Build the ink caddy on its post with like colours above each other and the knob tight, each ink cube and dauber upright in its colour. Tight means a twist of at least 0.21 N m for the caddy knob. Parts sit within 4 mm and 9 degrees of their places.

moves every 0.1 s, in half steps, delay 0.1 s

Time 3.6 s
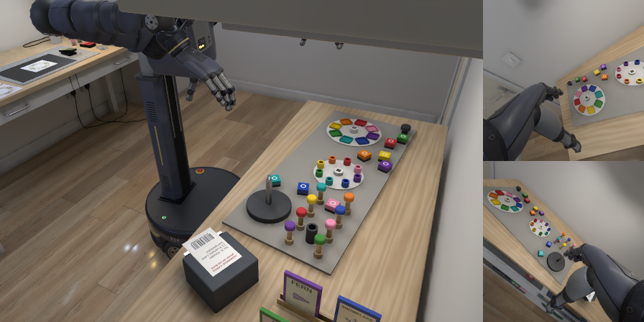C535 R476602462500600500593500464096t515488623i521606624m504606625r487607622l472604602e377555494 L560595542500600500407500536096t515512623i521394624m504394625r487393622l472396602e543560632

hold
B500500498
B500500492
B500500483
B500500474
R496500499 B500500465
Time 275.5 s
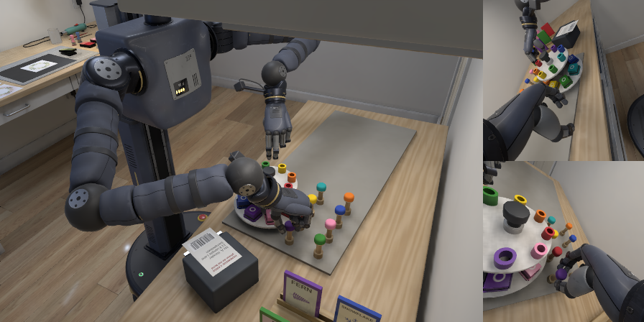C535 R521654401504600501593496535018t515530624i524563626m507562625r490540564l479539558e420621385 L516651476500600500500500600041t516481624i523426625m506425625r490459566l478462559e558589568

R500496500t501512496i499492497r500500497l500500497
R500490500t501511497m500495498r500500497
R498482500m500495498r500500497l500500498
R498472500t502511497r500500497l500501498
R498462500
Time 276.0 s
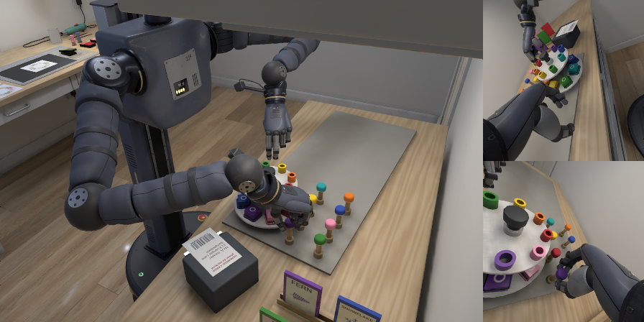C535 R521651401504600501593496535017t514530624i524562625m506561625r490540560l479539554e420620385 L516651476500600500500500600041t516481624i523426625m506425625r490459566l478462559e559589568

R500450500m500496498r500501498l500501498
R500438500
R501424504
R496418509r500501498l500501499
R482420521
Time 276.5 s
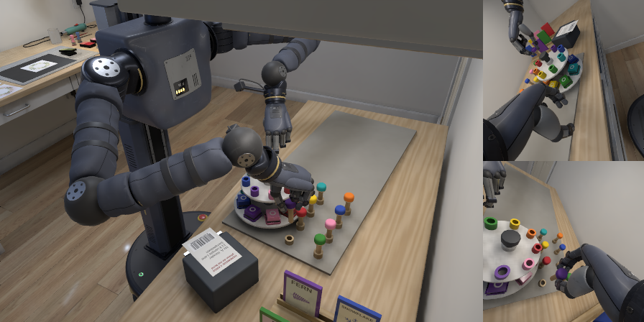C535 R520633402504600501593496535016t515530624i525562625m506561625r490541557l479541552e423613383 L516651476500600500500500600041t516481624i523426625m506425625r490459566l478462559e559589568

R467438534
R455462545m500497499r499502499
R446486551t502513497i498492498
R443496554t503514496i498491497m500496498
R448498551t503516495i498490497m500495498e460492495
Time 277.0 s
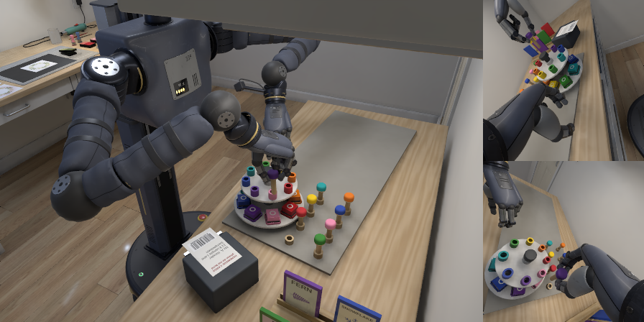C535 R509624414504600501593496535016t515530624i524562626m506561625r490543556l478541551e416610381 L516651476500600500500500600041t516481624i523426625m506425625r490459566l478462559e558589568

R459502544i498489496m500494497
R471506533502500502500t502516495m500494498
R486510518
R495510503
R498506498
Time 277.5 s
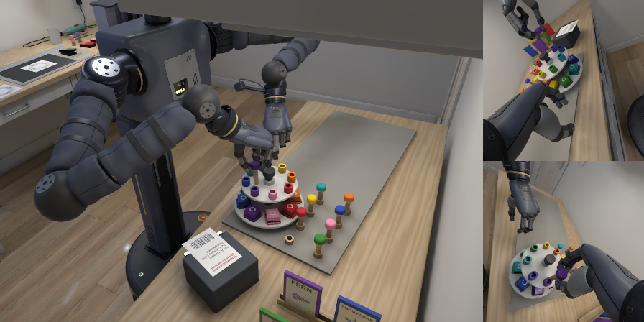C535 R502626421504600502594496535016t515531624i524562625m507561625r490543556l478541551e411609381 L516651476500600500500500600041t516481624i523426625m506425625r490459566l478462559e558589568

hold
R500500502
hold
R500500500
R500500498
R499500496
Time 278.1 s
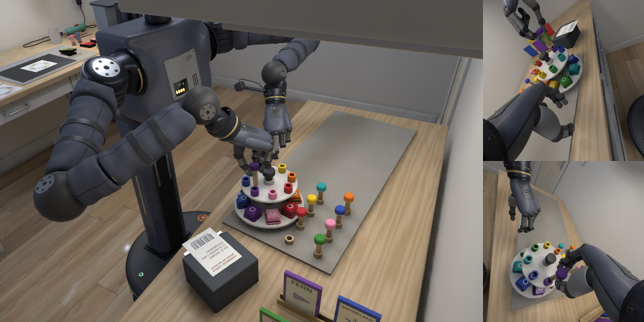C535 R502626421504600502593496535016t515531624i524562625m507560625r490543556l478541551e410610381 L516651476500600500500500600041t516481624i523426625m506425625r490459566l478462559e558589568

R499500496500500502500
R499502496
R500502498502500502500
hold
R500500498500500502500
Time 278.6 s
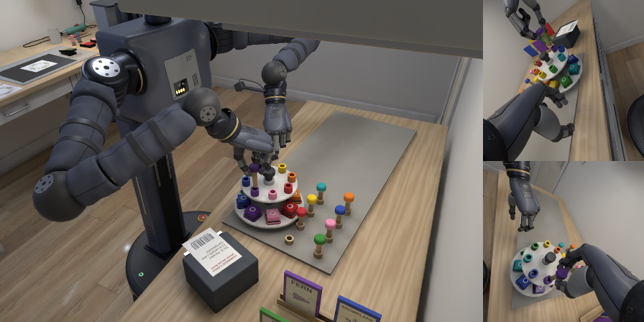C535 R502627420502600503594497535016t515531624i524562625m507560625r490543556l478541551e410610381 L516651476500600500500500600041t516481624i523426625m506425625r490459566l478462559e558589568

R500502500
R500504500500500502500
R498504500
R498506500
R498508500
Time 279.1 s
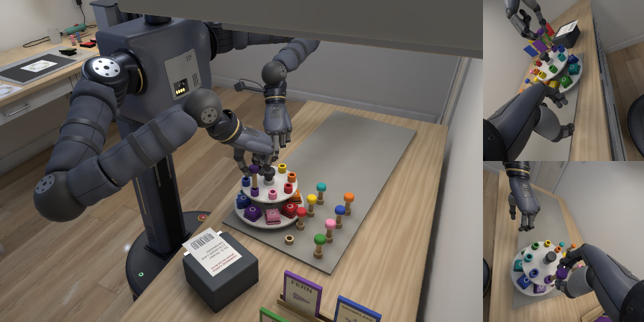C535 R501627420501600504594498535016t515531624i524562625m507560625r490543556l478541551e410610381 L516651476500600500500500600041t516481624i523426625m506425625r490459566l478462559e558589568

R500508500
R500508500
R500506500
R498504500
R498502500
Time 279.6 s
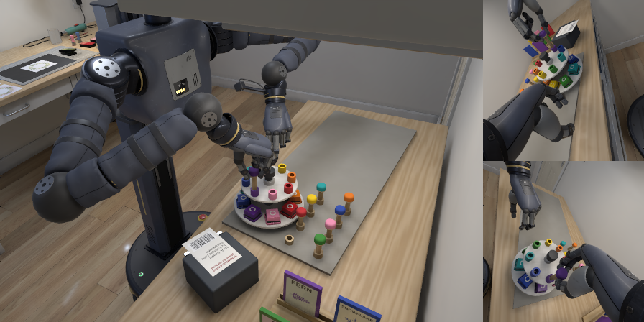C535 R501629420501600504594498535016t515531624i524562625m507561625r490543556l478541551e410610381 L516651476500600500500500600041t516481624i523426625m506425625r490459566l478462559e558589568

hold
hold
R500504500
R500506500
R500508502
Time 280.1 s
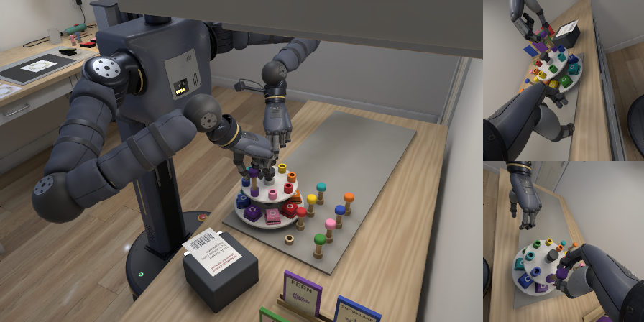C535 R501630420501600504594498535016t515531624i524562625m507560625r490543556l478541551e409611381 L516651476500600500500500600041t516481624i523426625m506425625r490459566l478462559e558589568

R502510502500500502500
R500512500
R500510498t503516495i497488496m499495498
R500508500502500500500
R500506500
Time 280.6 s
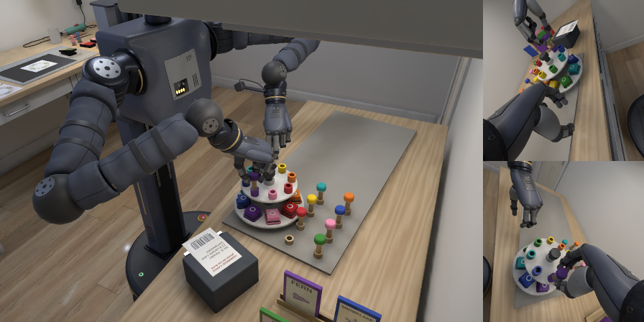C535 R501633420500600504594498535016t515531624i524562625m506560625r490543556l478541551e409612382 L516651476500600500500500600041t516481624i523426625m506425625r490459566l478462559e558589568

R500504500
hold
hold
Rt502508498i499494498m500498499
Rt500499500i500499500m500500501
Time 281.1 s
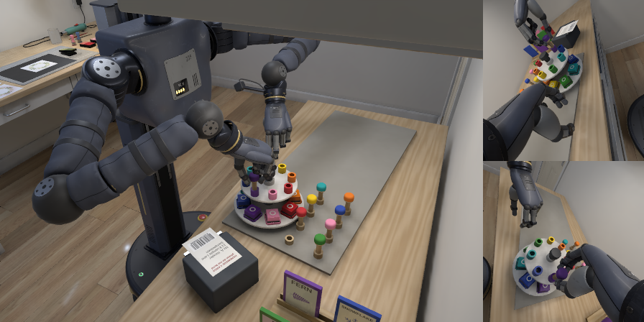C535 R501633420501600505594498535016t515530624i523562625m506560625r490543556l478541551e409612382 L516651476500600500500500600041t516481624i523426625m506425625r490459566l478462559e558589568

Rt500499500i500502500m500502500
Rt500498500i500503500m500503500
Rt500497500i500504500m500504500
Rt500495500i500505500m500507500r500499502l500499502
Rt500496500r501497503l500499504
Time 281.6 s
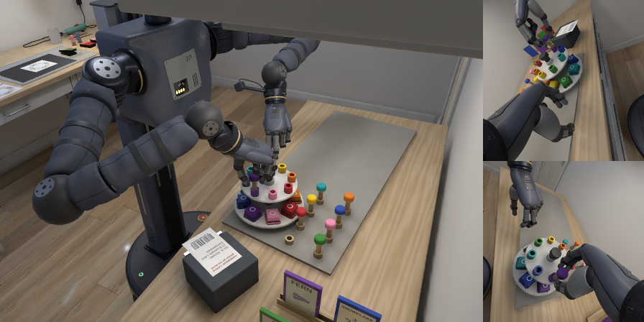C535 R501633420500600505594498535025t515526624i523567626m506565625r490543556l478541552e409612382 L516651476500600500500500600041t516481624i523426625m506425625r490459566l478462559e558589568

Rt500498500r500498506l500499503
Rm501502500r500499504l501499505
Rl501499504
Rr500500502l501499504
Rr500500502l500500502
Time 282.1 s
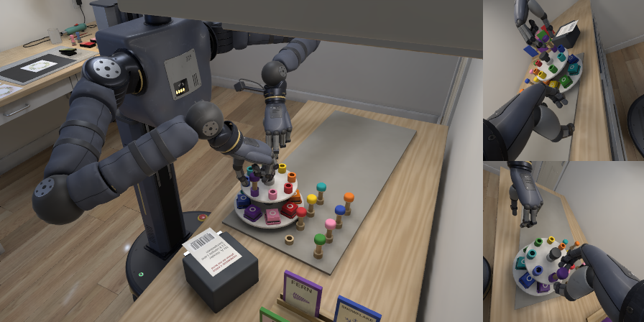C535 R501633420501600505594498535031t515524624i523570626m507569625r490540563l479539559e409612382 L516651476500600500500500600041t516481624i523426625m506425625r490459566l478462559e558589568

Rr500500502
Rr500500502
Rr500500502
R500496500
R500490500
R502478500
R502468500
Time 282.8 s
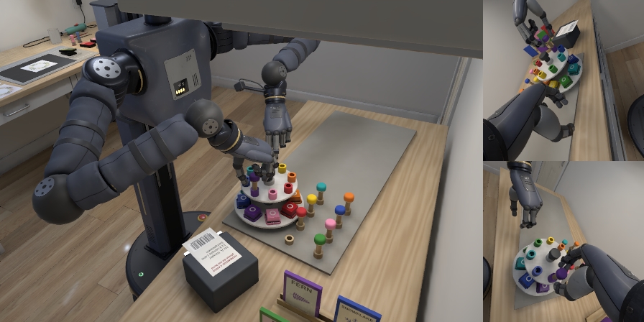C535 R501631420501600505594498535031t515524624i523570626m507570625r490540566l478539559e410611382 L516651476500600500500500600041t516481624i523426625m506425625r490459566l478462559e558589568

R516468496
R537478490498500498500
R552498486
R560520486497500497500
R558536487
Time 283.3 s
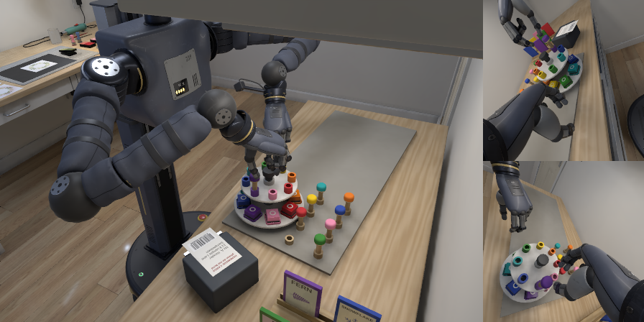C535 R512628417502600503594497535031t515524624i523570626m507570625r490540566l478539559e420612382 L516651476500600500499500600041t516481624i523426625m506425625r490459566l478462559e559589568

R551546488
R547552489498500498500
R545552492497500497500
R543550490
R540550489
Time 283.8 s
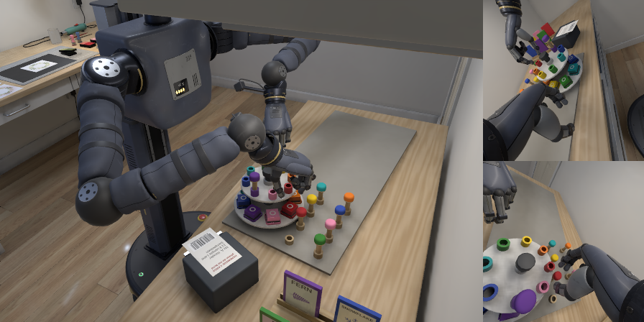C535 R524641414503600502593496535031t515524624i523570626m507570625r490540566l478539559e428618385 L516651476500600500500500600041t516481624i523426625m506425625r490459566l478462559e559589568

R531548491
R517540494
R505532497
R500526498500500498500
R500522498
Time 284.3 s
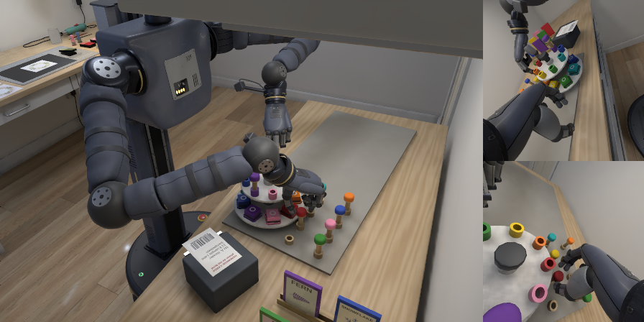C535 R529652413504600502593496535031t515524624i523570626m507570625r490540566l478539559e429622388 L516651476500600500500500600041t516481624i523426625m506425625r490459566l478462559e559589568

R500518500
R500512502
hold
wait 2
Rt500505500i500494500m500496500
hold
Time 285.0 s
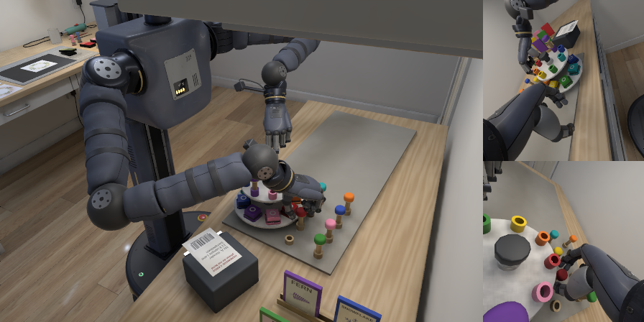C535 R529654413504600502593496535030t515524624i523569626m507569625r490540566l478539559e429623388 L516651476500600500500500600041t516481624i523426625m506425625r490459566l478462559e558589568

Ri500494500m500496500
Rt500504500i500494500m500496500
Rt500499500i500499500m500496501
Rm500496500
Rt500502499i500497499m499500500
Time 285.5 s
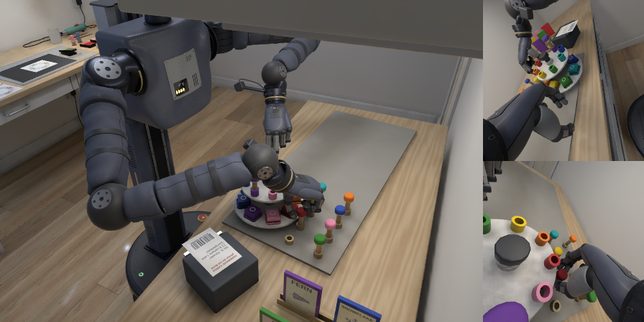C535 R529654413504600502593496535021t515527625i524563626m507563626r490540566l478539559e429623388 L516651476500600500500500600041t516481624i523426625m506425625r490459566l478462559e558589568

Rt501511498i499493499m500498499r500500499l501500499
Rt501515496i499491498m500496498r500500497l501500497
hold
Rm500494498r500500497
R500496500t502512497r500500497l501500498
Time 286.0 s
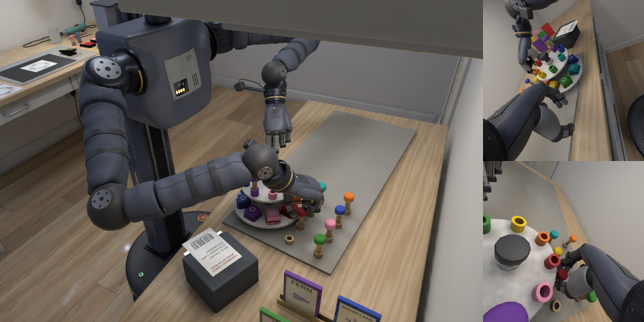C535 R529654413504600502593496535018t514529624i524562626m507563625r490540563l479539557e429623388 L516651476500600500500500600041t516481624i523426625m506425625r490459566l478462559e558589568

R500492500i498491497l501500498
R500482500r500500497l500500498
R500472498l500500498
R500462498t502513497m499495498r500501497l500500498
R500454500
